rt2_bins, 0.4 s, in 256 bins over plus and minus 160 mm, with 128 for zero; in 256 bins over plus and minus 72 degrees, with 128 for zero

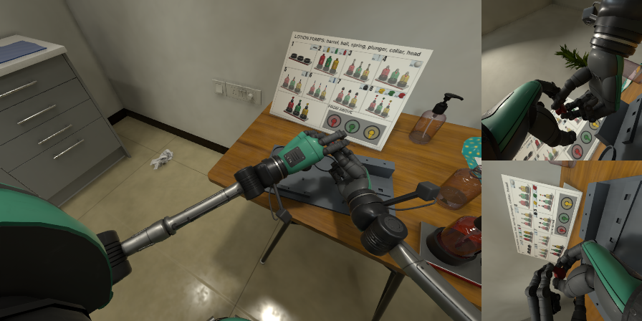R 579 29 890, 50 80 31, 78 -26 -57, 12, tips 15 32 125, 24 59 125, 6 59 125, -10 42 60, -22 40 54. L 575 37 881, 83 -41 -39, -14 51 -85, 69, tips 15 -6 124, 24 -90 125, 6 -90 125, -10 -40 66, -22 -39 60. Base. Head 27 39. Camera 142 39 1269, 59 35 -73, 45 -89 -7

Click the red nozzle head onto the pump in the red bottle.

0 128 128 128 128 128 128 255 128 128 128 128 128 128 128 128 128 128 128 128 128 128 128 119 131 131 128 128 128 40 128 132 128 127 126 129 128 126 128 128 128 128 128 128 128 128 128 128 128 128
